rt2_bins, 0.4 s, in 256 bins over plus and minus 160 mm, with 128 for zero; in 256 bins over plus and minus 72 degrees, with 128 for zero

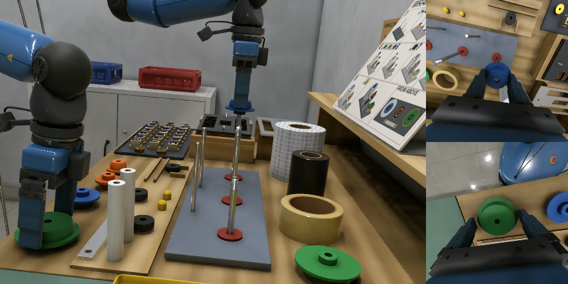R 269 -331 29, -10 0 -99, 0 100 0, 94. L 536 -3 188, 0 0 -100, 0 100 0, 48. Base. Camera 525 -860 303, -5 97 -24, 99 7 8

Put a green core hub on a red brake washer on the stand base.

0 128 128 128 128 128 128 153 129 128 103 128 128 128 151 128 128 128
